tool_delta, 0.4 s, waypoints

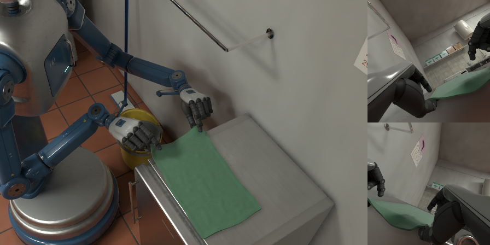R -63 1288 995, 73 56 -40, 36 -81 -47, 37, tips 21 25 177, 21 107 178, 9 61 106, -14 57 94, -30 56 85. L 118 1300 1112, 27 55 -79, -30 83 47, 13, tips 22 -41 177, 22 -88 179, 9 -62 105, -14 -57 94, -30 -55 85. Camera 2176, 3 75 66, 100 -4 0

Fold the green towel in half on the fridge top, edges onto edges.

R500500500500500500499t500500500i500500500m500500500r500500499l500500500 L500505500500500500489t500493500i501510500m500500500r500500500l500500500
